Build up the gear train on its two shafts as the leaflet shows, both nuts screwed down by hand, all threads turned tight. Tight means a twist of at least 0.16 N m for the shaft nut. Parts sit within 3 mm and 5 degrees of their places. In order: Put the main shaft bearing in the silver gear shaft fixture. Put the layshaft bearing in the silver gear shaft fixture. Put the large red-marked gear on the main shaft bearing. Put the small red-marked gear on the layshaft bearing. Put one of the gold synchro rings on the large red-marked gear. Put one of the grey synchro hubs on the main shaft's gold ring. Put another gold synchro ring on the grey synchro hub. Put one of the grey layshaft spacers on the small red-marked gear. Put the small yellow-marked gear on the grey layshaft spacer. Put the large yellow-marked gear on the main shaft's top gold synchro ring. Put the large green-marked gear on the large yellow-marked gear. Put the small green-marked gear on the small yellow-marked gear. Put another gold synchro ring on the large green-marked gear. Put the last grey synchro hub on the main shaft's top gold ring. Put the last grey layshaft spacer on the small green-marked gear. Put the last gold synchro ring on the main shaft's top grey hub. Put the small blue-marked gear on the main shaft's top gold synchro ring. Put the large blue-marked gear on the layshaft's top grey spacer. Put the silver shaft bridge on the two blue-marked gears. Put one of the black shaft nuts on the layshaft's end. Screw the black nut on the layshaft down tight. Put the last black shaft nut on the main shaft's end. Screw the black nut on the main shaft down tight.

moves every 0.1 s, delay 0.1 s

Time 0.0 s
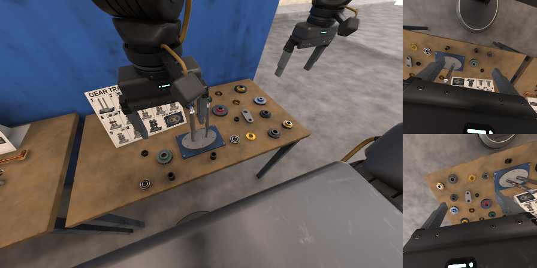C553 R576560360500600500406500467110e605484303 L484558296500600500406500467110e427472264 E481553

hold
E504490
E512465
E521436
E527418
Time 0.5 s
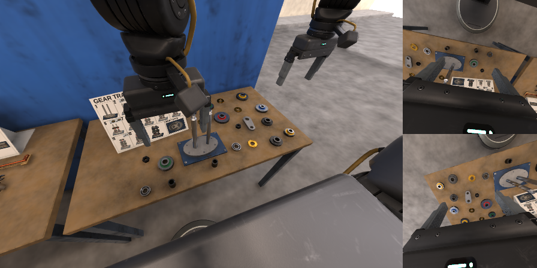C548 R579562356500600500405500470110e607486299 L486559295500600500405500470110e428474265 E482548

E526423
E518448
hold
hold
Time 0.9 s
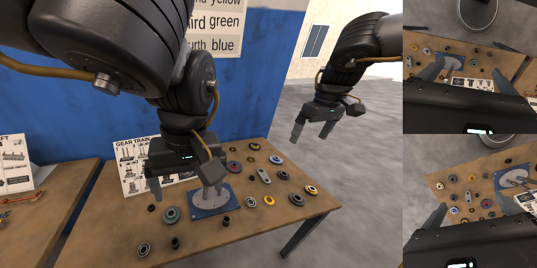C531 R591568346500600500402500479110e613492286 L492566294500600500402500479110e432480269 E488531

hold
hold
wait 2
L486503503499495500500
L471506507497489499500
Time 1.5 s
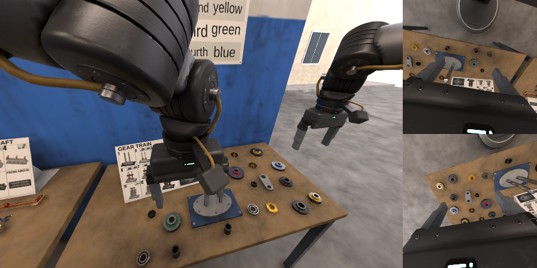C530 R592569345500600500402500480110e614492285 L493566294500600500402500480110e432481270 E489530

L457508511495481498500
L450510512494474497470
L448510511493470496500
L451509510493469496500
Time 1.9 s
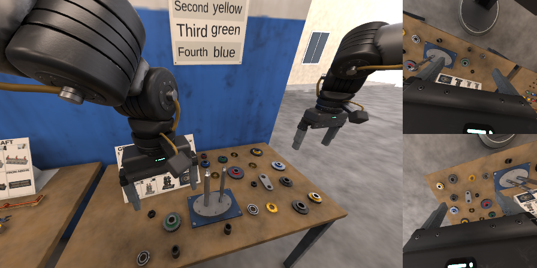C530 R592569345500600500402500480110e614492285 L477569298504600494410501456108e416485273 E489530

L454508509494468495500
L457508509495468495500e449519490
L456508509495468494500e449520485
L457507508496469493500
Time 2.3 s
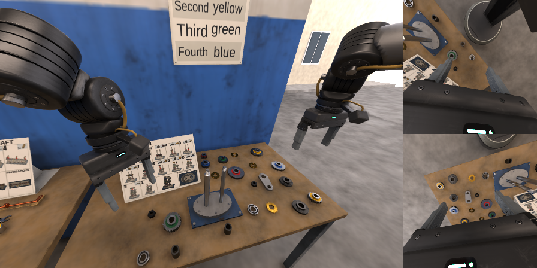C530 R592569345500600500402500480110e614492285 L457573302515598489440501420080e393493272 E489530

L457507508497468493500
L458508509498469493500
L459509510499468492500
L460509511500468492500
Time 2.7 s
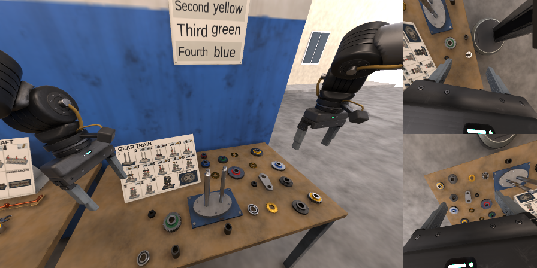C530 R592569345500600500402500480110e614492285 L439576306530595495482500402080e372504264 E489530

L460508511501469492500
L459508511501469492500e468526466
L458508511502468493500
L458508512503468493500
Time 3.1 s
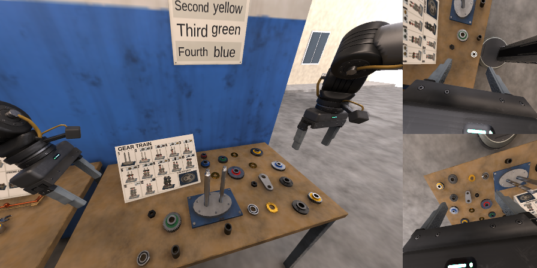C530 R592569345500600500402500480110e614492285 L422580310540591512528500404080e356516251 E489530

L457508512505468494500
L456509511505468494500
L454508511506468495500
L453508510507468495500
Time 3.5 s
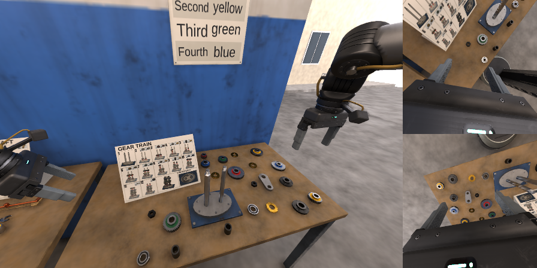C530 R592569345500600500402500480110e614492285 L404583315538586535568500427080e346529237 E489530

L452508510507470496500e490523472
L452507510507472497500
L458505510506477499500
L467505508504482500500
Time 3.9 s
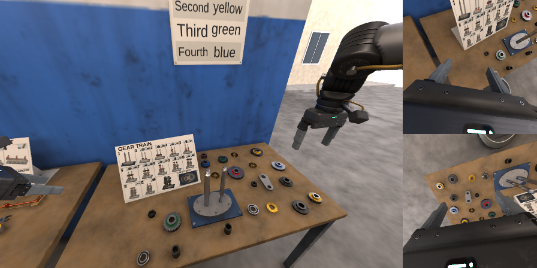C530 R592569345500600500402500480110e614492285 L384587319523579557593499463080e342539225 E489530

L482502505502490500500
hold
hold
hold
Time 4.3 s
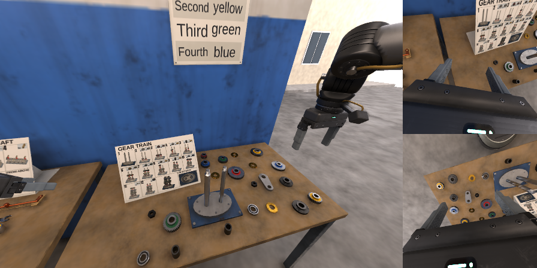C530 R592569345500600500402500480110e614492285 L375588321514577563598499479080e341543223 E489530

hold
hold
R502499500
R505498499501499500500
R509497498502497501500
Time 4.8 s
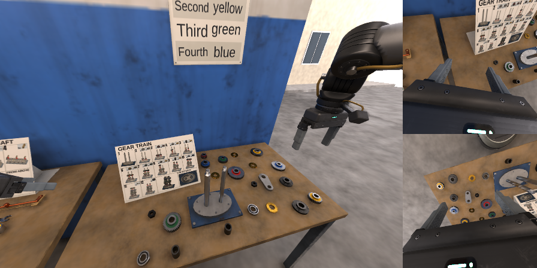C530 R593569345500600500402500480110e614492285 L375588321514577563598500479080e341542223 E489530

R512497497503496501500
R516496496503496501500
R519496495504495501500
R521496495505494502500e515503480
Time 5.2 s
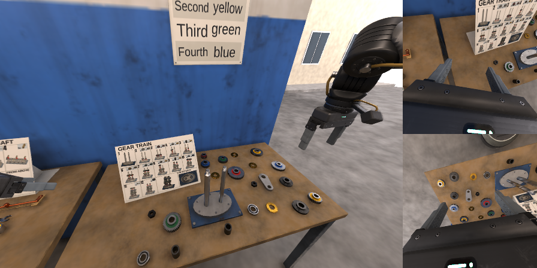C530 R597567344499600504403500475110e618493281 L375588321514577563598500479080e341542223 E489530

R523497493505492502500e516504477
R525498492506491502500e518506476
R526500491506490502500
R527501490507489502500
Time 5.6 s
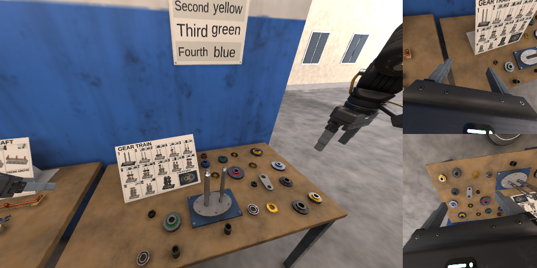C530 R607566341495599511406499465110e625495272 L375588321514577563598500479080e341542223 E489530

R527504490507488501500
R526507489508486501500e522519473
R523510490508485502500e522522473
R520513491509484502500e523527475
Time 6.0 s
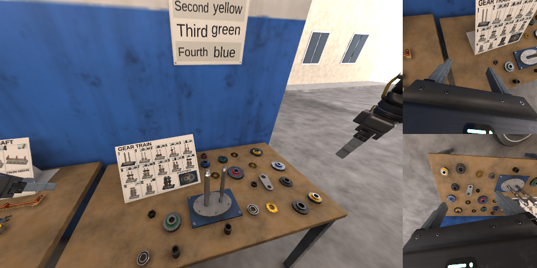C530 R618568337489597520414501448110e635503260 L375588321514577563598500479080e341543223 E489530

R517517493510482501500e523530478
R513520495510480501500e522533480
R508521497511479501500e520535485
R503523500511477500500e519539489
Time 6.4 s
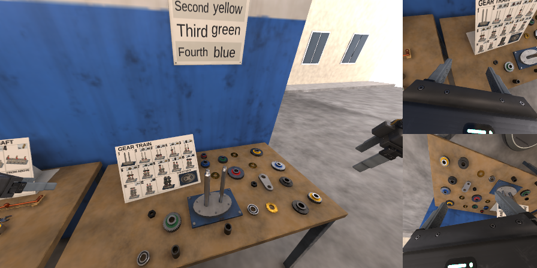C530 R625574334480593530431508428110e644515251 L375588322514577563598500479080e341543223 E489530

R497524504512476499500e517540494
R491524507513475498500e515540498
R486522511515474497500e512539503
R481520514515473497500e510538508
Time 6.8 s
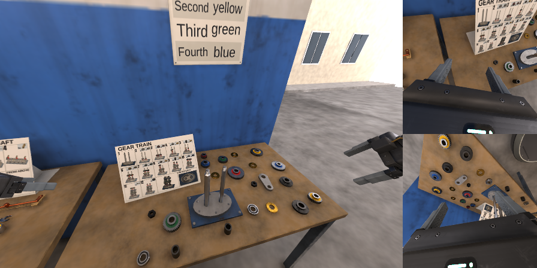C530 R624584335469587537459523411110e652532248 L375588321514577563598500479080e341543223 E489530

R476518516516471496500e507537514
R472515518517471494500e505534517
R469512520518470492500e503531522
R467508520519471491500e499524524
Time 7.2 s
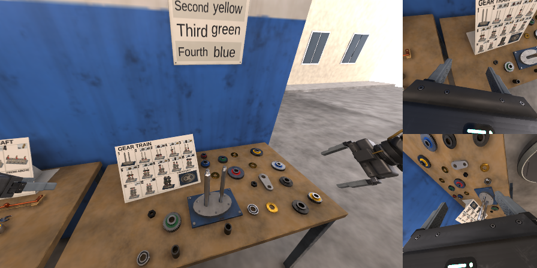C530 R615592342457580541499545411110e655547253 L375588321514577563598500479080e341542223 E489530

R466505519519470490500e498520526
R466502517519471488500e498516526
R467498517520471487500e495511528
R468497516520472486500
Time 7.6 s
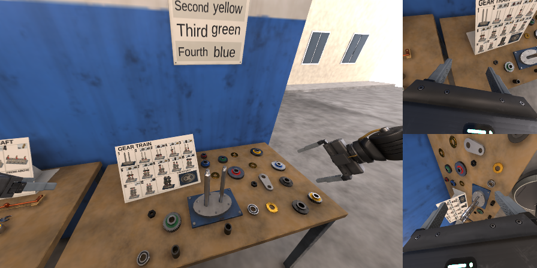C530 R601594350451576542542563435110e654556263 L375588321514577563598500479080e341542223 E489530

R470495514519473485500
R472493513519474484500e492500525
R474492512518475484500e492495523 Le501498500
R477491511517476484500e493491520
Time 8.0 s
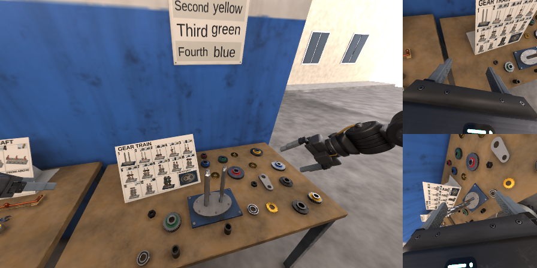C530 R588593356450575544574563477110e652559275 L375588321514577563598500479080e341543223 E489530

R479488510518476483500e492489519
R482488508517479484500e493488515
R486490507515481485500e493488513
R489490506513483485500e493488513
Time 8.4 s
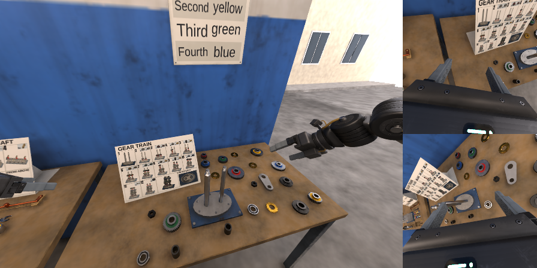C530 R579588360453575546588544518110e649554282 L375588321514577563598500479080e341542223 E489530

R492492505512485486500e494489510
R494492504511487487500e495489507
R496492503510488488500e495490506
R497494502508490489500e496491505
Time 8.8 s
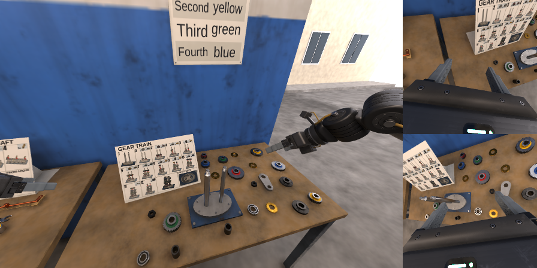C530 R575585362458576549587520545110e646549287 L375588321514577563598500479080e341542223 E489530

R498495502506492491500e497492504
R499496502505494493500e497493503
R499497501503496495500e499494501
R500498500502497497500
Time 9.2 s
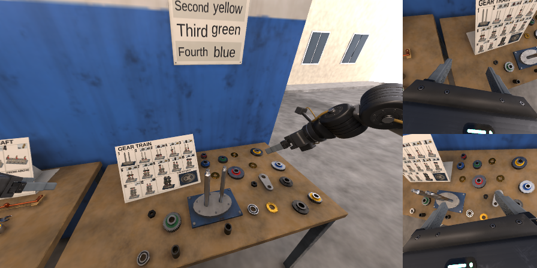C530 R574582363462577552583503556110e645546288 L375588321514577563598500479080e341542223 E489530

R500499500
hold
hold
R497514497
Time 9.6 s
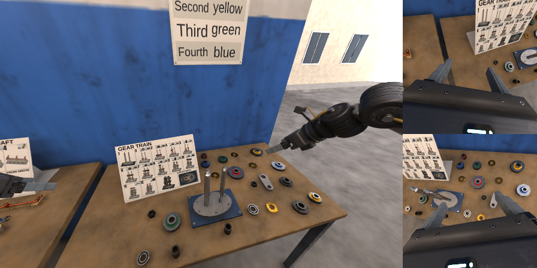C530 R574582363462577552581500559110e644545289 L375588321514577563598500479080e341542223 E489530

R495528494
R493540491501501500500
R492546490501501501462
R492550489501501501500
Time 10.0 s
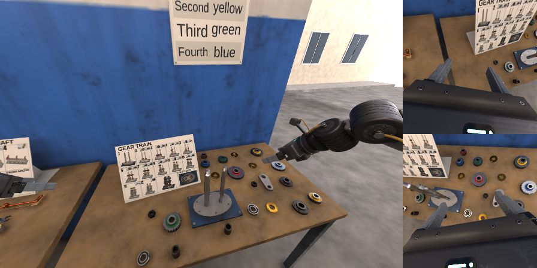C530 R572595361463576553582499558110e645549288 L375588321514577563598500479080e341542223 E489530

R492551489501501501500
R492551490502502501500
R493550491502502502500
R493551491502502502500
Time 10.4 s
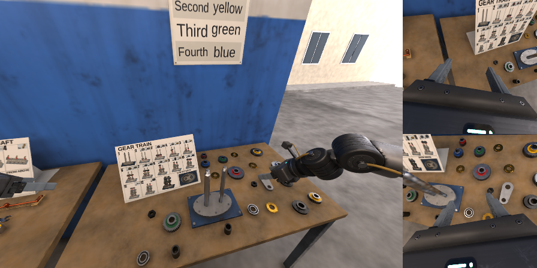C530 R568616356463575555583499556072e647556287 L375588321514577563598500479080e341542223 E489530

R492551491502502502500e499516503
R490551490503502502500e496514507
R490551490e494517510
R491548491502501501500
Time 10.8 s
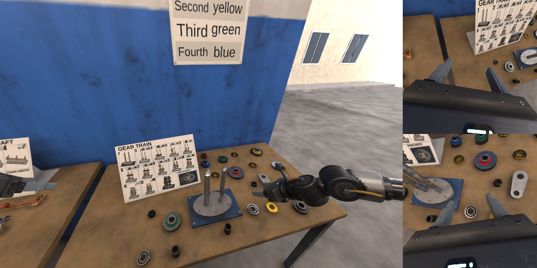C530 R564638352463572558584500554072e646563288 L375588321514577563598500479080e341542223 E489530

R494542493502502501500
R496534495
R498525498
R499514499
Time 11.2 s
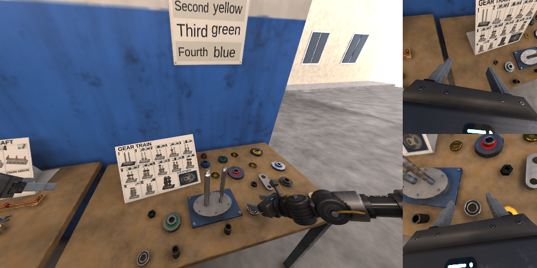C530 R562654350464571560585500552072e643572293 L375588321514577563598500479080e341542223 E489530

hold
hold
R500500500
hold
R500506500
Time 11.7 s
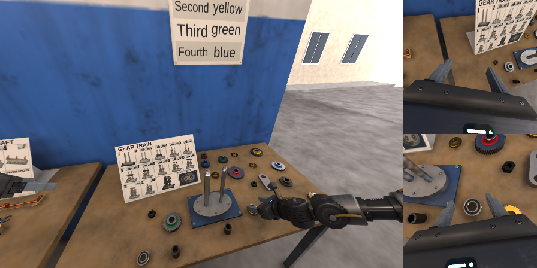C530 R562656350463571560585500552072e642574294 L375588321514577563598500479080e341542223 E489530

R499516500
R499522499
R499520500
R500515500
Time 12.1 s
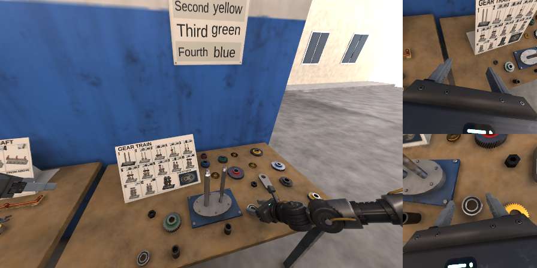C530 R562663350463571560585500552072e641577295 L375588321514577563598500479080e341542223 E489530

R500510500
R500506500
R500503500
R500502500
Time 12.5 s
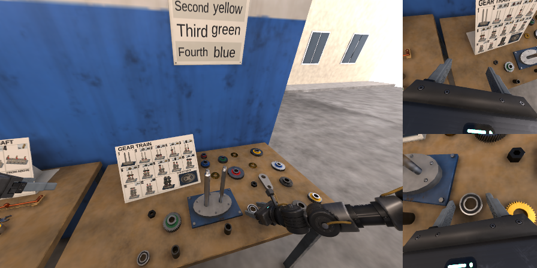C530 R562667350463571560585500552072e639580296 L375588321514577563598500479080e341542223 E489530

hold
hold
R500500500500500500460
hold
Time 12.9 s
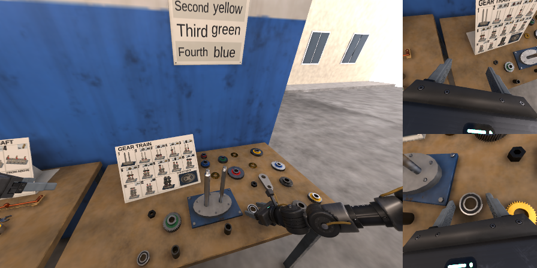C530 R561667350463571560585500552072e639580297 L375588321514577563598500479080e341542223 E489530

hold
hold
hold
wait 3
R499488502
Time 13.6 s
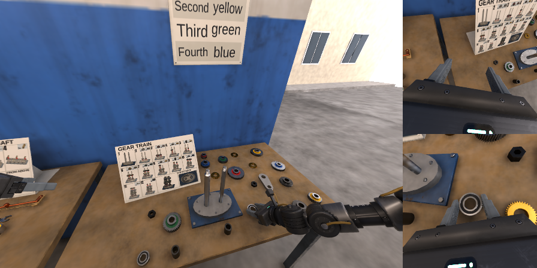C530 R561667350463571560585500552051e639580297 L375588321514577563598500479080e341542223 E489530

R496474504
R492459508e504477501
R490451510e502474503
R488447512e500474505
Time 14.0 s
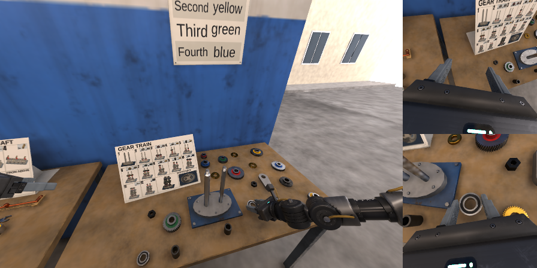C530 R560658351463571560585500552051e640575296 L375588321514577563598500479080e341542223 E489530

R487448512e497474509
R486449512e494472514
R484449511e488470516
R483448510
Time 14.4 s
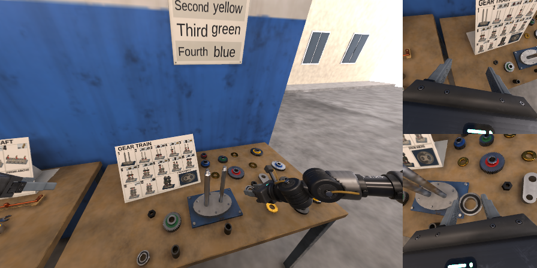C530 R555636356463571560585500552051e639563299 L375588321514577563598500479080e341542223 E489530

R482450510
R479450510
R476451509
R472453506e471459521
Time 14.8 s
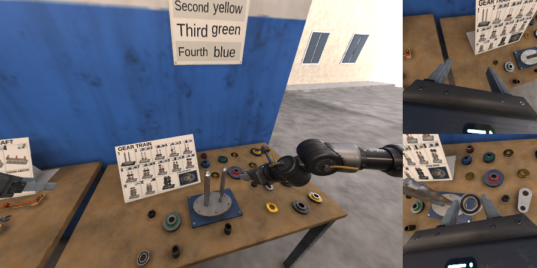C530 R547615360463571560585500552051e633551307 L375588321514577563598500479080e341542223 E489530

R468455503e467456520
R462463497e460458521
R455470493e453461523
R451483489e445467525
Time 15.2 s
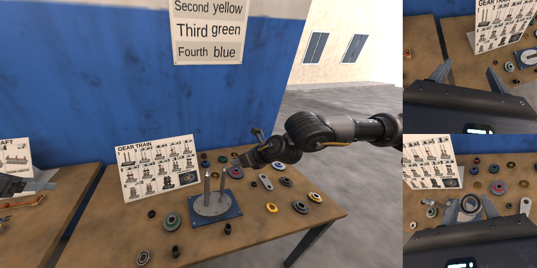C530 R534597361463571560585500552051e620534315 L375588321514577563598500479080e341542223 E489530

R449493487e439472524
R452503487e438480522
R458510487e443488518
R468512490e455495513
